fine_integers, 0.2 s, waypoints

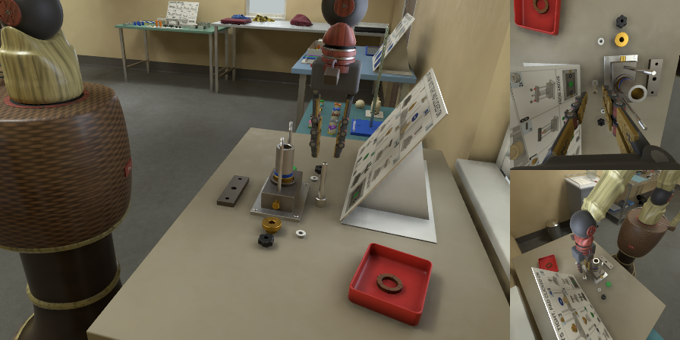R 678 -161 948, 0 0 -100, -96 28 0, 32. Base. Camera 495 -913 1263, 4 89 -44, 100 -3 3
67840,-16053,94761,-18807,25144,24,3224,0,0,0

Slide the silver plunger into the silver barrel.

67840,-16122,92868,-18812,25146,18,3225,13,-11,0
